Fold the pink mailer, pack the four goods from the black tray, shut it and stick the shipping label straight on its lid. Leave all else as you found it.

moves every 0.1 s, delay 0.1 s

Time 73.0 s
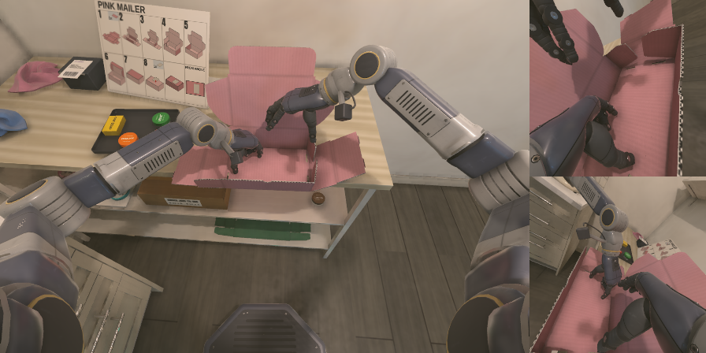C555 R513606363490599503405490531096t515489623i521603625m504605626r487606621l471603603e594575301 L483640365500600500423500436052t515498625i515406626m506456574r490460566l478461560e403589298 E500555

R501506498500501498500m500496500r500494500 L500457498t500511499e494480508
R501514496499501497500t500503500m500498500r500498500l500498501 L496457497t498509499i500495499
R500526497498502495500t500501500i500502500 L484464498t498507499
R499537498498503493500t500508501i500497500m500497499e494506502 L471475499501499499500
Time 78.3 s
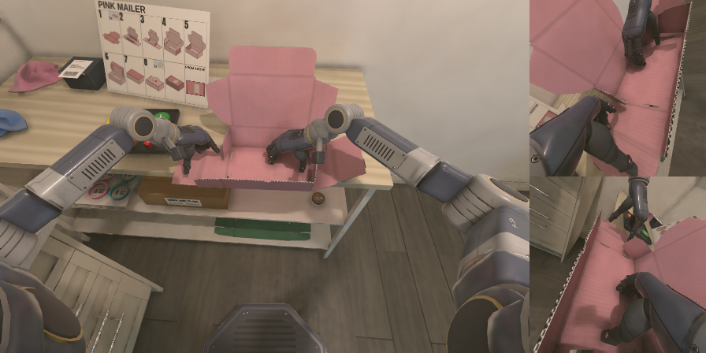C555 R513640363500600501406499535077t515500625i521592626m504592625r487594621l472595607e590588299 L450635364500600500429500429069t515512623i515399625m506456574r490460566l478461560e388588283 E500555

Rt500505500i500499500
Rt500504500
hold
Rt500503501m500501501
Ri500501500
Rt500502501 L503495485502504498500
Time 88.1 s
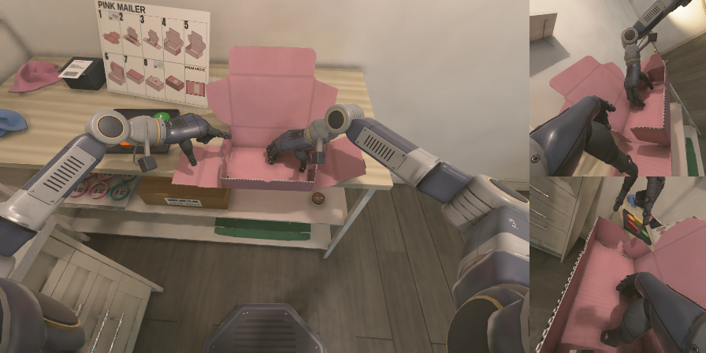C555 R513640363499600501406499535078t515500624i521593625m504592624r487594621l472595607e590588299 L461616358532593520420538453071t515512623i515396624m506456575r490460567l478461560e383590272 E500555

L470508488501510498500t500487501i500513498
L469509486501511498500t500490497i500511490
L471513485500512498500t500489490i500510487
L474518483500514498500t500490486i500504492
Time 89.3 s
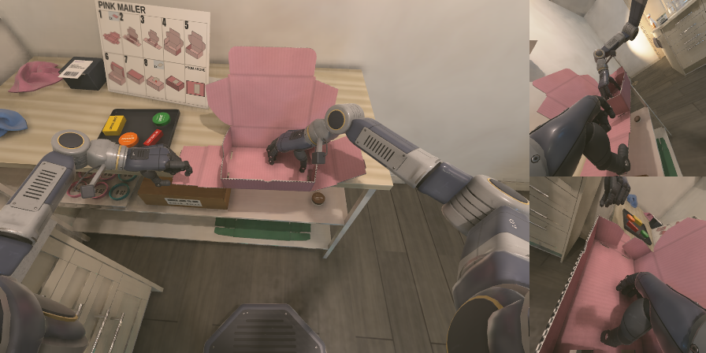C555 R513640363499600501406499535078t515499624i521593625m504592624r487594621l472595607e590588299 L439631343542591507410542486033t515486610i515420610m506457574r490460566l479461560e384596264 E500555

L494529507
L496534507
L500530505e507506507
L502520508
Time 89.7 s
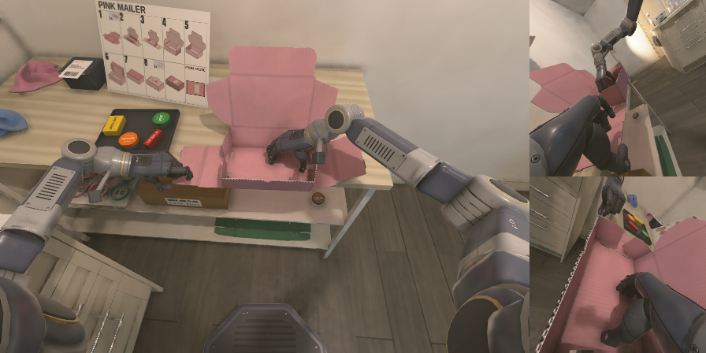C555 R513640363499600501406499535078t515499624i521593625m504592624r487594621l472595607e590588299 L437641345542590507411543486033t515486609i515420610m506456575r490460566l479461560e388599266 E500555

L503510515
L504501518
L503495516
L502487510500500500500
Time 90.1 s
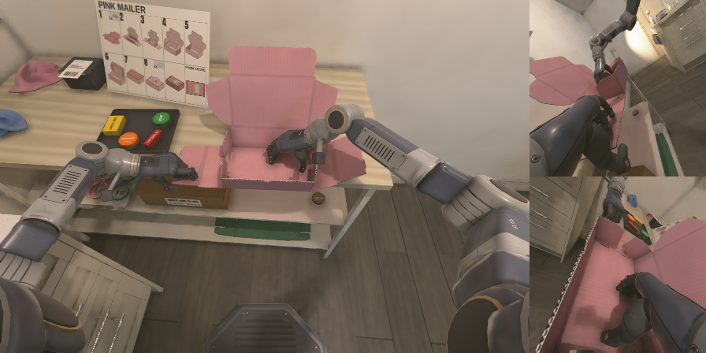C555 R513640363499600501406499535078t515499624i521593625m504592624r487594621l472595607e590588299 L438646350542590507411543486033t516486609i515420610m506456575r490460566l479461560e390599272 E500555

L502480504
L504475501501500499500
L505472501e492491499
L509470501500500498500e492490501
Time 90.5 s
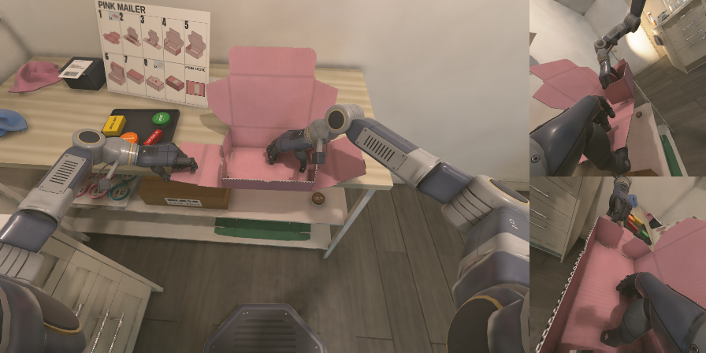C555 R513640363499600501406499535078t515499624i521593625m504592624r487594621l472595607e590588299 L439638353543590507411543487034t516487609i515420610m506456575r490460566l479461560e389597274 E500555

L514469501e495492502
L518468501500500497500e497494503
L521469501501500497500e498495504
L524471501501500497500e500496505
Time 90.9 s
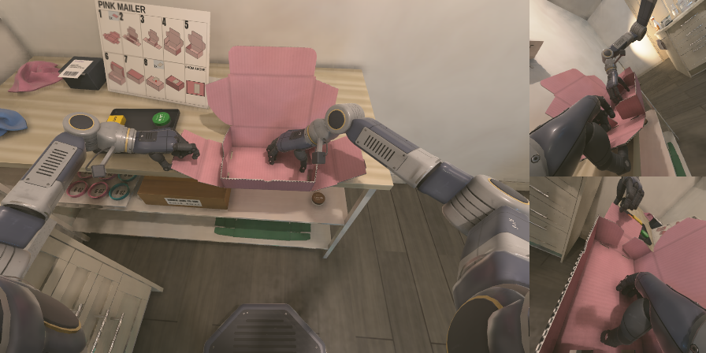C555 R513640363499600501406499535078t515499624i521593625m504592624r487594621l472595607e590588299 L444624353545589507412546487034t516487609i515420610m506456575r490460566l479461560e386593274 E500555

L527474501500500497500t499500500e501496507
L530478501500500497500e502496508
L532481501
L535486501500500500500
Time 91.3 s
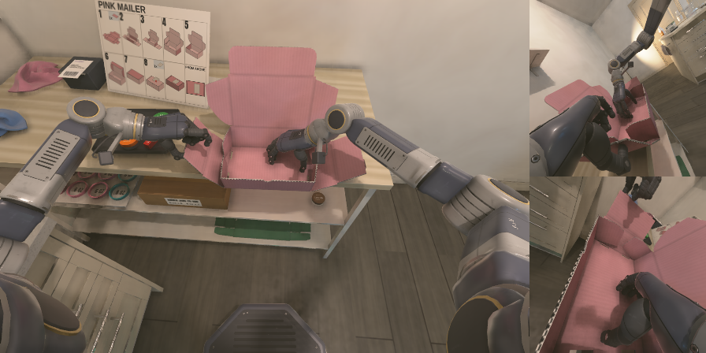C555 R513640363499600501406499535078t515499624i521593625m504592624r487594621l472595607e590588299 L456613354549587508414550487034t515487610i515420610m506456575r490460566l479461560e386591277 E500555

L536491501500500502500
L535495501500500503500t499499499e505492517
L533497502499500505500
L522487502499500507500
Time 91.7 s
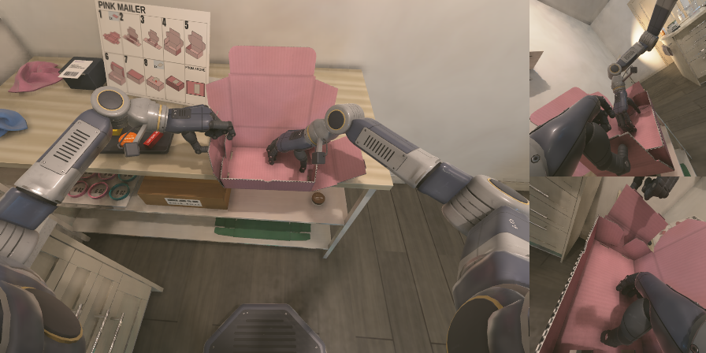C555 R513640363499600501406499535078t515499624i521593625m504592624r487594621l472595607e590588299 L472608354546589507412546487034t515487609i515420610m506456575r490460566l479461560e389587285 E500555

L508472501499499508500t500499500
L500473500499494507500
L498485498498488506500e488477497
L497495497498484504500t501500500e485482489
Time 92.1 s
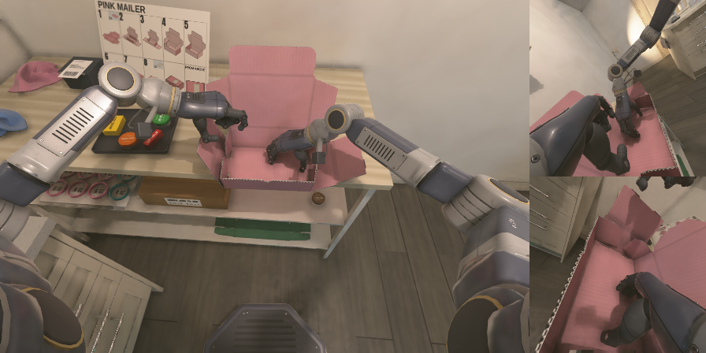C555 R513640363499600501406499535078t515499624i521593625m504592624r487594621l472595607e590588299 L475600354537593507409537483033t514486609i515420610m506456575r490460566l479461560e387579289 E500555

L497499496499482503500
L498501496499482502500
L498501496499482501500t500501500
L498502496499482501500e490480491
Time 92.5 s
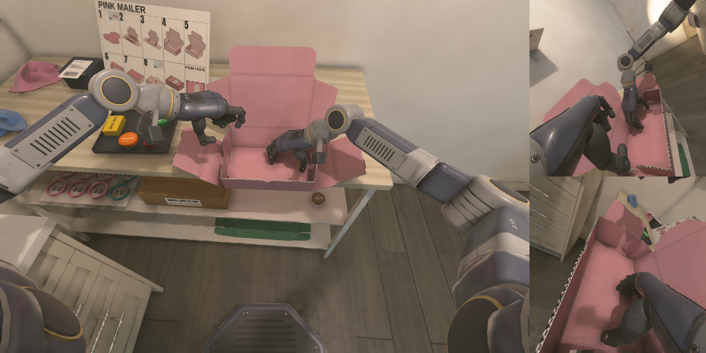C555 R513640363499600501406499535078t515499624i521593625m504592624r487594621l472595607e590588299 L474599353529595514414532459033t515486609i515420610m506456575r490460566l479461560e382571284 E500555

L499502496499481501500e491474494
L499502496499481501500
L500503496499482501500
L500504497499482501500
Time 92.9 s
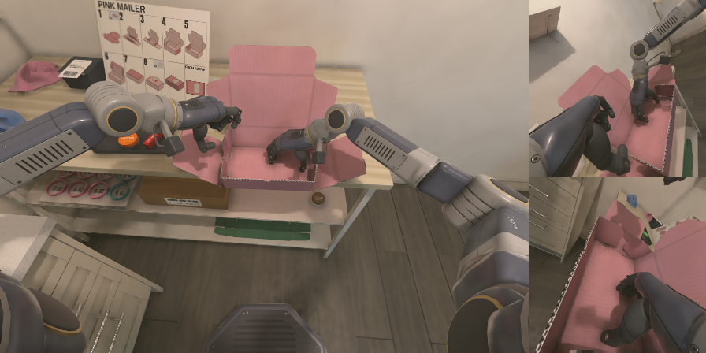C555 R513640363499600501406499535078t515499624i521593625m504592624r487594621l472595607e590588299 L472599351523595520429530437034t515487609i515420610m506456575r490460566l479461560e378561282 E500555

L500504498499482501500
L501504498499482501500
L502505499499481501500
L502506499499481501500
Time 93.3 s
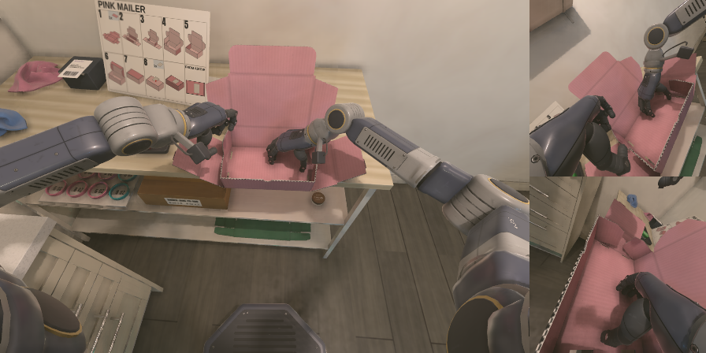C555 R513640363499600501406499535078t515499624i521593625m504592624r487594621l472595607e590588299 L472601350516596523448528420034t515487609i515420610m506456575r490460566l479461560e379564284 E500555

L502506500499482501500e514512517
L503507500499482500500e517510519
L504509500499481500500e519511521
L504510500499481501500e522510523
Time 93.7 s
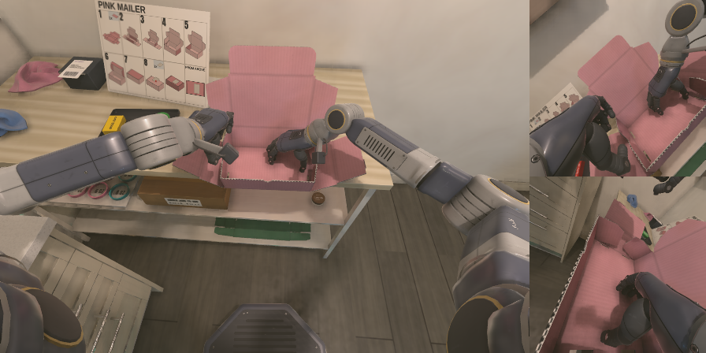C555 R513640363499600501406499535078t515499624i521593625m504592624r487594621l472595607e590588299 L472604350508596525472527408034t515487609i515420610m506456575r490460566l479461560e385570291 E500555

L504510501499482501500e523509522
L505510502499482501500e526509522
L505510502499482501500e528509521
L505510501499482500500e528508519
